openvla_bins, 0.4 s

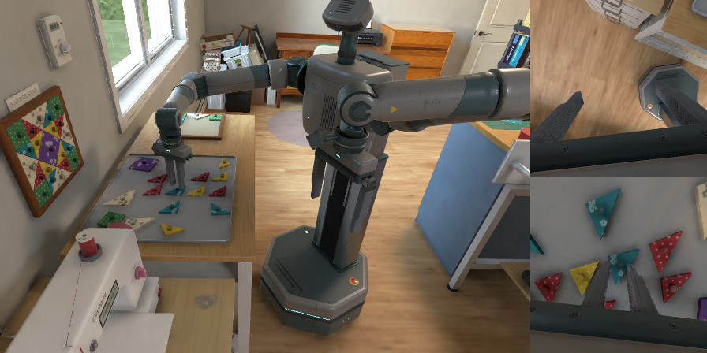R -327 25 1192, -5 83 56, -90 -28 33, 28. L 163 76 753, -5 83 56, -51 -50 70, 128. Base. Camera 1594, 5 -83 -56

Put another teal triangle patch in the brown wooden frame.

127 134 131 128 128 128 57 128 128 128 128 128 128 255 128 128 128
